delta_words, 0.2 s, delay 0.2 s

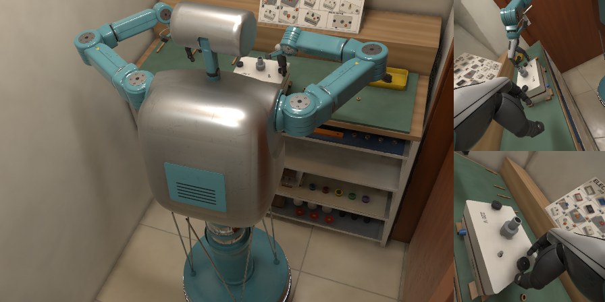R 102 1050 1336, 1 100 0, -14 0 99, 29, tips 15 16 124, 15 77 126, 7 44 72. L -205 999 1376, 0 100 0, -100 0 -2, 28, tips 16 -17 125, 15 -76 126, 6 -43 74. Base. Camera 1984, -8 74 66, 99 10 0

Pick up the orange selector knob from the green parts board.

R right 9 up 22 near 5 cw 2 close 1t500500500i500500500m500500502 L open 1t500500500i500500500m500500499
